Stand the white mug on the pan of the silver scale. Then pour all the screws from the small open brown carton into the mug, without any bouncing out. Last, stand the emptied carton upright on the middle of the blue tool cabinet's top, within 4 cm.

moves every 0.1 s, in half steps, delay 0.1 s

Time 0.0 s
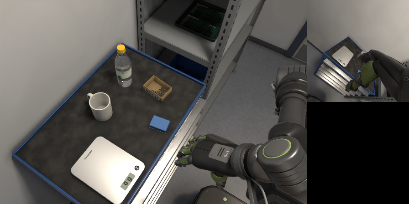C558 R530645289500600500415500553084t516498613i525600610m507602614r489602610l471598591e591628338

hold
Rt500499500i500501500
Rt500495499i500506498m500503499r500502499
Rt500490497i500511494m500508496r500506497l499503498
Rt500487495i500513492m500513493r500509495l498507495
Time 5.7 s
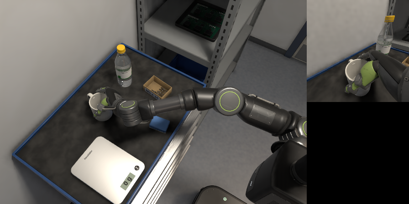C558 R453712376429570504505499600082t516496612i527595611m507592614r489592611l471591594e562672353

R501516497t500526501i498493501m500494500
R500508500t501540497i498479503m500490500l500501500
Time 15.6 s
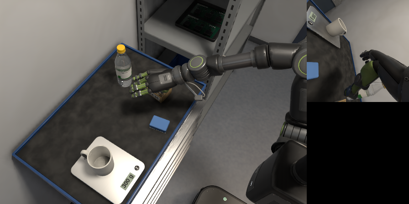C558 R501696379457587526413469461084t516488608i525610604m507612609r489607608l469605585e609630362

R534524545531470493500r500500499
R534528545531470493500r500500499
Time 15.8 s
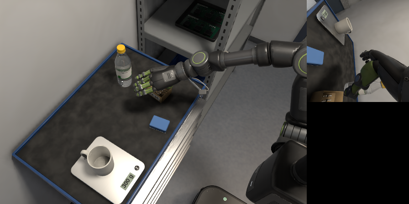C558 R504697382456585529416474452084t516488608i525610604m507612609r489608607l469605585e610631362

R535530547531470493500r500504497
R534530545529472494500
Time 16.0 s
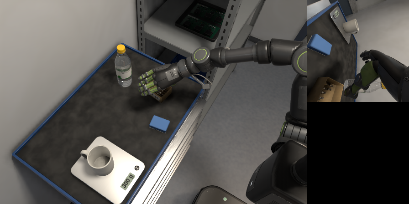C558 R508700388455582534423483439084t516488608i525610604m507612609r489605608l469605585e611633366

R534530540529474494500
R527524533523478495500
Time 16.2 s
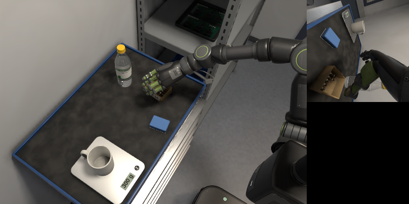C558 R511703393453580538429491430084t516488608i525610604m507612609r489608607l469605585e612634368

R519516524517484497500r500500499
R509508511510492497500r500503497
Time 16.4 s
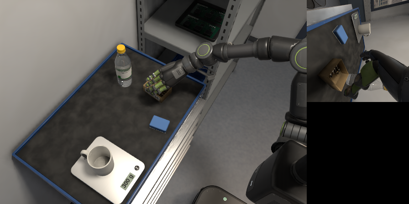C558 R513705396451578540433496426084t516488608i525610604m507612609r489608607l469605585e612635369

R504504502r500500499
R501500497502500499500r499505496
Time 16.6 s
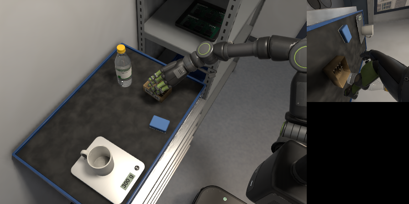C558 R514706397451577541436499423084t516488608i525610604m507612609r489607608l469605585e613635369

hold
hold
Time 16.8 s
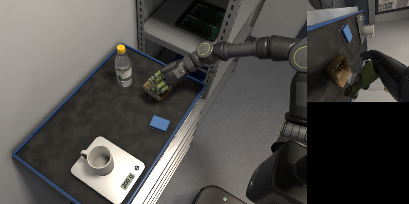C558 R514707397451577541436500423084t516488608i525610604m507612609r489606608l469605585e612635369

R501512497t500503502i500496502m500497502r500495502l502491506
R501528497t500509505i500490505m500491505r500485504l502487508
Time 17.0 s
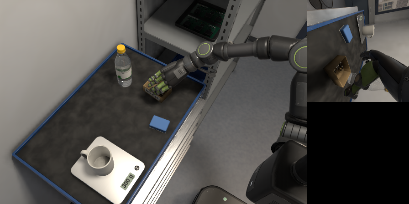C558 R515707397451577541436500423084t516488608i525610604m507612609r488608607l469605585e613635369

R500552496500498500500t500513505i500488506m500488505r500484503l502487508
R498564497t500512504i500490505m500488504r500489501l501491504
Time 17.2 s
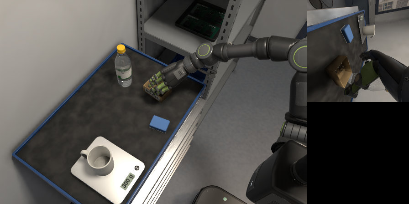C558 R515709397451577541436500423084t516491610i525606606m507609611r489602610l471597591e612636371

R500568496t500501500i500491503m500489501r500495500
R501560497t500502500i500492502m500490500
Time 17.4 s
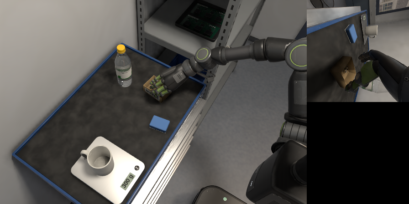C558 R514717397451577541436500423082t516500613i525598610m506599614r489591611l472589595e612641376

R501544497t500505500i500494502m500495500r500498500
R501530497t500508501i500498501m500494501l500501500
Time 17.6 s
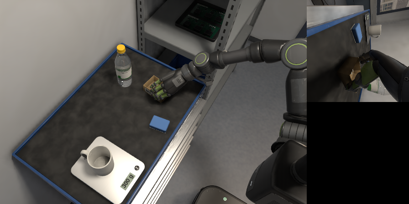C558 R514721397451577541436500423079t516499613i525594611m506594614r489590611l472588595e612643377

R501514497t500506500i500510497m500496500
Rt501509501i500504499m500497500r500503500l500502499
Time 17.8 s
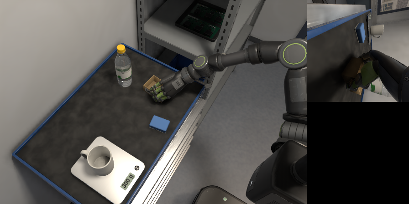C558 R514724397450577541436500423074t516503613i525593612m506592614r489589611l472588595e612645379

Rt503526499i500492502m500494500
Rt504542494i499480503m500491500
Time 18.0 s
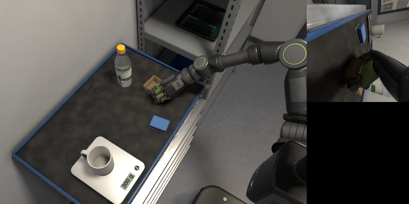C558 R515725397450577541436500423073t515504613i525598610m506589614r489589611l472589595e612646379

Rt505545490i499477502m500488499
Rt506546488i499477502m500483498r500499500l500502499
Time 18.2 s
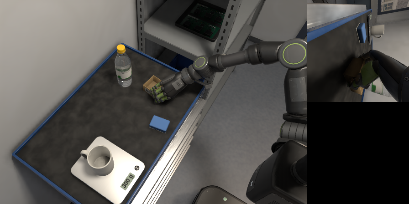C558 R515725397450577541436500423068t515508613i525595611m506588614r489591611l472588595e612646379

Rt507545487i499482501r500496500l500499500
Ri499484501m499482497
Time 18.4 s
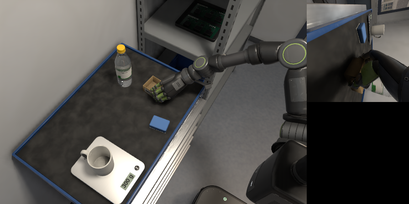C558 R515725397451577541436500423063t514509614i525589612m507588614r489591611l472588596e612646379

Rm499482498
Rt508545487r500493501
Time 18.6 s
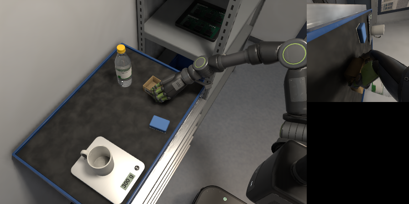C558 R515725397451577541436500423063t514509613i525589612m507588614r489589611l473585596e612646379

R499494498t508542489i499486501m500484498
R499484498t507538491i499489501m500485498r500495500
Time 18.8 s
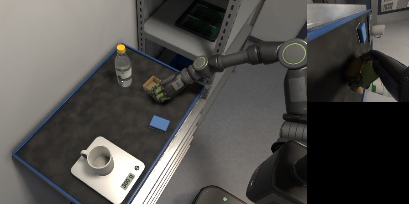C558 R515725397451577541436500423063t514509613i525589612m506588614r489589611l473584597e612646379

R501468497t506535493i499491501m500486498r500498500
R501454497t503532494i499492501m500487499e501470474
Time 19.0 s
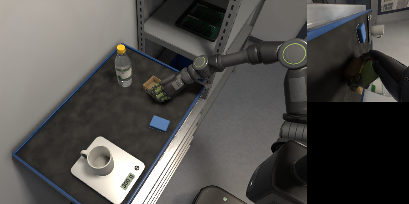C558 R514724397451577541436500423063t517509613i524589612m506587614r488587612l473584597e612645379

R501444497t502530495m500488499r500498500
R498444497t501529495
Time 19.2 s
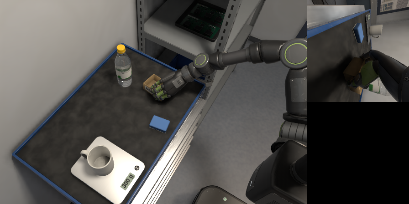C558 R515721397451577541436500423064t518509613i524590612m506587614r488588611l473584597e612643377

R499456498t501529496m500489499
R501472497t501530495m500488499
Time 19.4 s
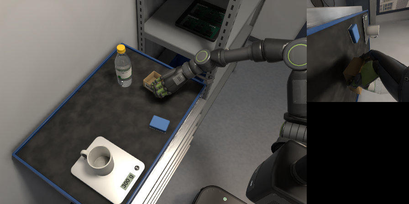C558 R514714397450577541436500423064t518508613i524590612m506587614r488587611l473584597e612638373

R502486499t502534494i500489502m500487499r500497500
Rt502537493i500488502m500486499
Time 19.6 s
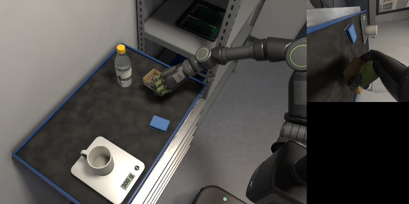C558 R515712397451577541436500423064t517508613i524590612m506587614r488587611l472585597e612638372

Rt502539492i500486502
Rt501533495i500489502m500491500r500501500
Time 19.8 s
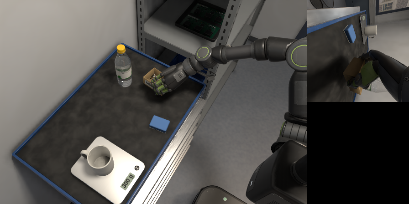C558 R515712397450577541436500423066t517507613i525593612m506586614r488587611l472585597e612638372

Rt501527496i499492501m500494499
Rt502523498i499494501
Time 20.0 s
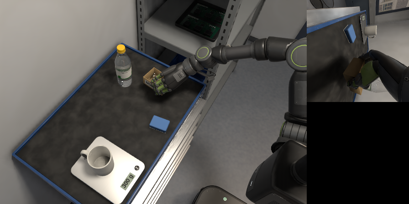C558 R515712397450577541436500423066t516507613i525593612m506586615r488587611l472585596e612638372

Rt502520499i499495501r500497500
R498500497t503519499i499495501m500495500
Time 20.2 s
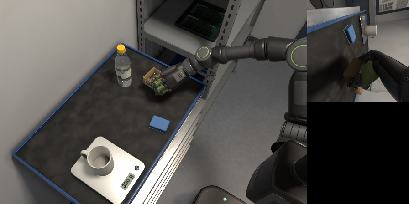C558 R515712397451577541436500423067t516506613i525593612m506586614r488588611l472585596e612638372

Rr500498500
Rt502526498i499491502m500493500r501500500
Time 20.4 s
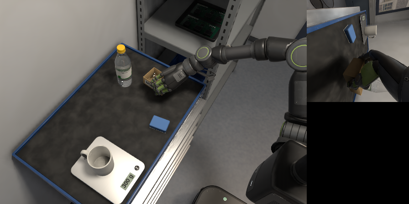C558 R514712397451577541436500423068t516506613i525593612m506586614r488587611l472585596e612638372

Rt502530497i499489502m500492499r500501500
Rt502532496i499488502
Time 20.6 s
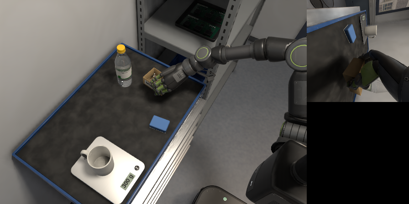C558 R514712397451577541436500423067t517506613i525593612m506586615r489587611l472585596e612638372

Rm500491499r500498500
R499494494t502531496m500492499
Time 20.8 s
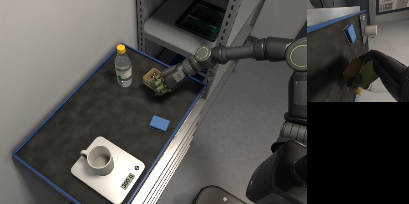C558 R514712397451577541436500423067t517507613i525593612m506586614r489587611l472586596e612638372

R497486488497498499500t502530496i499489501
R490470476490498499500r500500501
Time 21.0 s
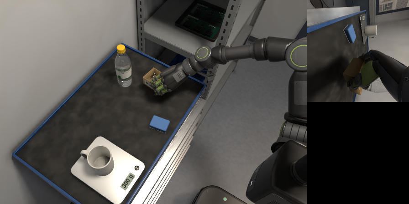C558 R514711397450577541436500423067t517507613i525592612m506586614r489587611l472586596e612637372

R483452461484498496500t502529497i500492501r500501500
R475434447478498495500t502528497m500493499r500499500
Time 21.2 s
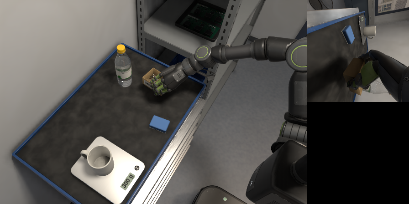C558 R513709394451579537437497422067t516506613i525592612m506586614r489587612l472586596e611636370

R470420434474496492500t502526498i499494501m500494500
R465416427471494494500t502525498r500498500e472476458
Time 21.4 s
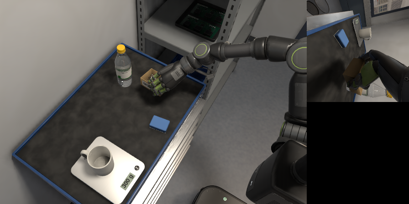C558 R511704391452581533437494422067t516506613i525592612m506586614r489587611l472586596e610634368

R463422420471494494500t502524498r500499500
R460436414471496494500
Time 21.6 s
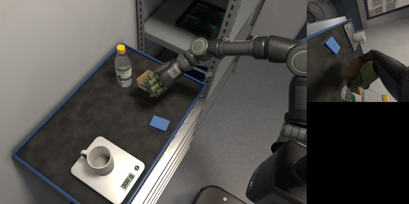C558 R508696384453585524438488422067t516506613i525593612m506586615r489586611l472586596e607632363

R456448405471496494500t502526498i500493501m500494499r500501500
R453458400471496494500
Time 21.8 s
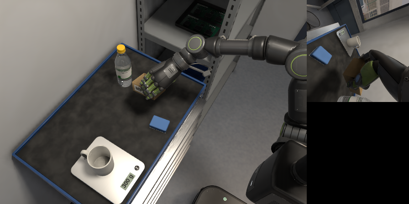C558 R505690376455588515439482423067t516506613i525593612m506586615r489586611l472586596e604630360

R451464396473494493500
R450464395474496495500r500498500e461502474
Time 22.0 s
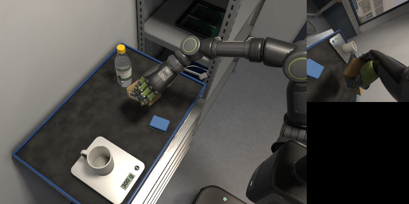C558 R500686366456590506440476424067t516506613i525593612m506586614r489587611l472586596e602630358

R452466393474496495500e460504473
R453468395474496495500e459508475
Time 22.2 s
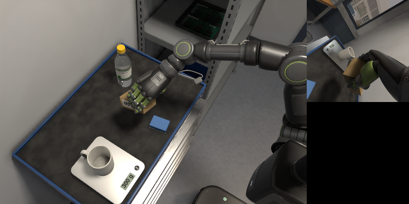C558 R495682356459591497440470425067t516506613i525593612m506586614r489587611l472586596e598630356

R453472395472496496500i499492502r500501500e457512479
R450478395472496496500
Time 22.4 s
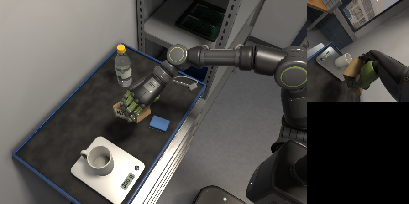C558 R490679343461591486441464428067t516506613i525593612m506586614r489586611l472586596e592632352

R450484395472496496500
R451492392474496495500t503529496i499491501m500492499r500497500
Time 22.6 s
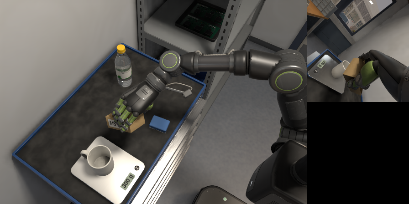C558 R485677333463590477441458431066t516507613i525592612m506586614r489587611l472586596e587633350

R451498392474496495500t503534494i499488501m500490499r500495500
R454504397476496496500t503537494i499488502m500489499
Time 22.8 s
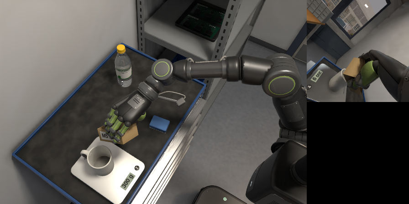C558 R481676325465589471441455433066t516507613i525591612m506587614r489587611l472586596e585635349

R459506413479496496500t504542490i499486501m500486498r500497500
R468504431483498499500t504546488i499484501m500485498r500498500e464526480
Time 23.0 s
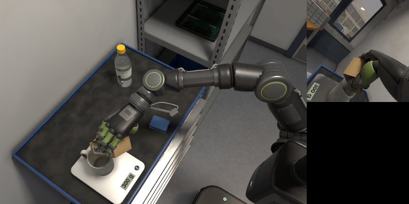C558 R477677315467587463441451436064t517508613i524590612m506587614r489587611l472586596e580638347

R478502452488500500500t504543489i499486501m500486498r500499500e475518482
R490500471493500500500
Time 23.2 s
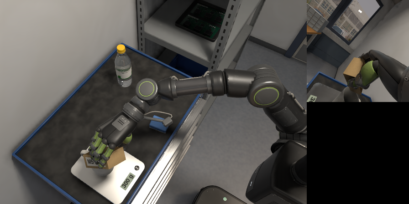C558 R473677308469585457441447438063t517508613i524589612m506586614r489587611l472586596e576641345

R497500488r500498501
R501500497498500501500t504540491i500488501r500497501
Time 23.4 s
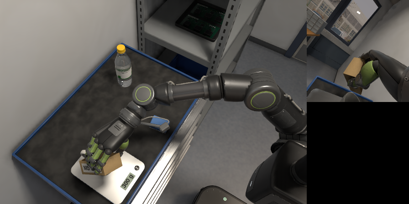C558 R472677304469584455441446440063t516509613i524589612m506587614r489587611l472586596e574642343

Rt503536493i500490501m500487499r500495501
Rt503533494i500492501m500488499
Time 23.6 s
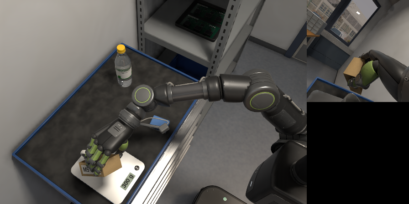C558 R471678304469584455441446440063t516509613i524589612m506587614r489588611l472586596e574642343

Rt502530495m500489499r500496500
Rt502529496i500493501
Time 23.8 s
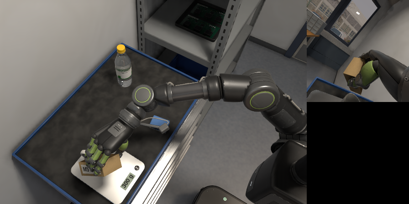C558 R471678304469583454441445440064t517509613i524590612m506587614r489587612l472586596e574642344

Rt502528496
R504498500t502529496r500496500
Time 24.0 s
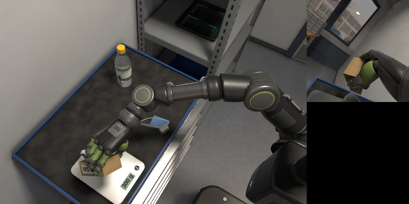C558 R471678304469583455441445440064t517508613i524590612m506587614r489587611l472586596e574642344

Rt502534494i499490501m500488499r500495500
Rt502538492i499488501m500487498r500494500
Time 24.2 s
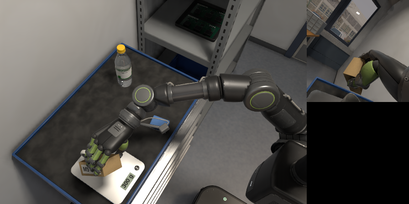C558 R472678304469583455441445440064t517508613i525590612m506587614r489587611l472586596e574642344

R502498499t503541491i499487502m500486499r500495500
Rr500496500
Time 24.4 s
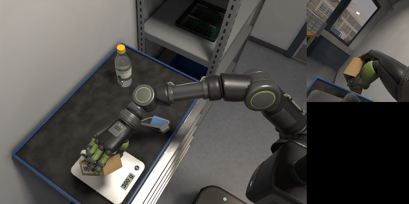C558 R472677304468583455441445440064t516508613i524590612m506586614r489586611l472586596e574642344

Rr500497500
R500500504492498498500t502534494i500490501m500491499r500499500
R500502512482496497500t501525497i500494501m501494499r500501500
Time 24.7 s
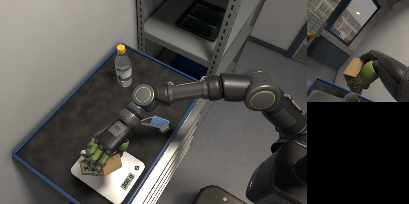C558 R472677304469583454441445440065t516508613i524592612m506586614r489586611l472586596e574642344

R498504520473498493500t501517499i500498500m501496499
R496504524466498490500t501514500m500493500r500497500
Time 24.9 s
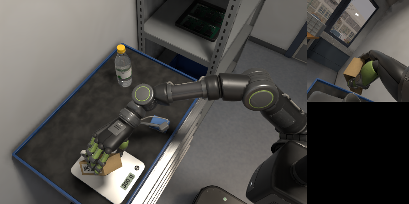C558 R472678305470580448441442444066t516508613i525592612m506588614r489588611l472586596e573645347

R494506525462500488500t502524498i499492502m500490500r500494500
R494508525462500488500t503539492i499484502m500485499r500493501
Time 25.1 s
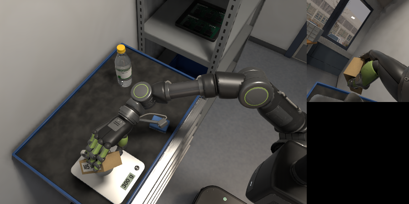C558 R471678308474575439439438450066t516508613i525592612m506588614r489588611l472586596e571649350

R493506523465500488500t504546488i499481502m500484498r500496501
R495504522469500491500t504547487i499481501m500484497r500493500
